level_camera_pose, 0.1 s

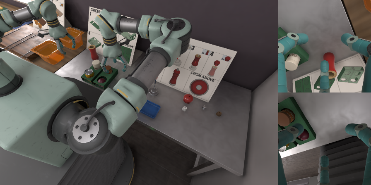R -127 504 541, 0 100 1, 15 1 -99, 83, tips 0 -50 147, 43 25 147, -43 25 146. L -461 527 735, 0 100 0, -86 0 50, 66, tips 0 41 146, 35 -21 146, -36 -21 147. Base. Camera 682, 0 81 59, 100 0 0
R468626385500600501515501401083t500500500i500500500m500500500 L385632434500600500414500550066t500500500i500500500m500500500 B500500500

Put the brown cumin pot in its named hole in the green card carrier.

R474621378500600500515500401089t500497500i502501500m498501500
